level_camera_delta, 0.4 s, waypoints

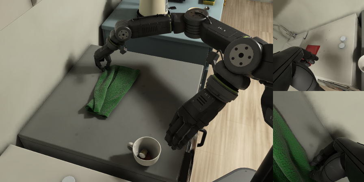R -152 723 906, 0 100 0, -99 0 -14, 3, tips 12 25 104, 20 41 105, 7 41 106, -9 34 53, -18 33 48. L 113 467 361, 0 100 0, 89 0 45, 81, tips 13 10 103, 18 -89 104, 3 -90 105, -11 -90 102, -24 -88 86. Camera 1586, 0 69 72, 100 0 0

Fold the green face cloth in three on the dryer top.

R510475503500507505497t502518495i497492497m498492496r500500497l500500497 L498501501500500500500
